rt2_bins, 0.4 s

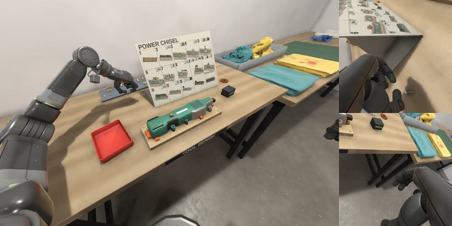R 393 -254 151, 0 0 -100, 100 2 0, 68, tips 15 5 124, 24 88 125, 6 88 125, -10 40 66, -21 39 59. L 572 423 65, 14 16 -98, -64 77 3, 6, tips 17 -33 106, 18 -62 108, 6 -44 72, -10 -41 63, -21 -39 58. Base. Head 20 33. Camera 173 31 387, 67 29 -69, 34 -94 -7

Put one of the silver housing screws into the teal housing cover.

0 128 128 128 128 128 128 73 128 128 128 128 128 128 128 128 128 128 128 128 128 128 128 135 132 107 113 146 84 239 128 128 128 128 128 128 128 128 130 128 129 130 128 128 129 128 128 128 128 128
